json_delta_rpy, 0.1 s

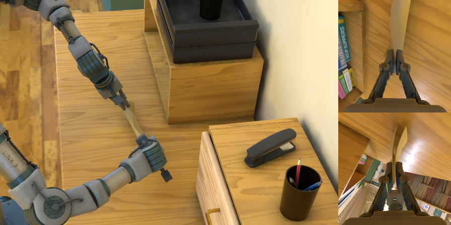R 526 -203 71, 28 77 -57, -89 -2 -46, 3. L 532 -5 71, 48 0 -88, -88 0 -48, 3. Base. Camera 13 -1320 1287, 35 66 -66, 90 -43 4

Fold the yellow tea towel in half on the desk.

{"right": {"position": {"x": -4.0, "y": -0.7, "z": -1.0}, "rotation": {"roll": 0.3, "pitch": -0.4, "yaw": 1.0}, "grip": 0.05}, "left": {"position": {"x": -5.9, "y": -1.6, "z": -1.0}, "rotation": {"roll": -0.5, "pitch": -0.2, "yaw": 1.0}, "grip": 0.00}}
